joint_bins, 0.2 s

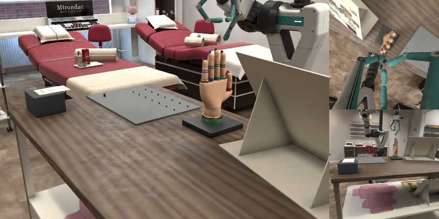R joints 130 17 -99 80 -58 97 -24, 495 44 1144, 0 1 -100, -6 -100 -1, 8, tips 0 0 200, 13 8 146, -14 8 146. Torso joints 277. Base. Camera 1302 761 1285, -59 -74 -33, -78 63 -2

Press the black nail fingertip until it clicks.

126 128 127 128 127 127 128 13 128 128 128 128 128 128 128 128 128 128 128 128 128
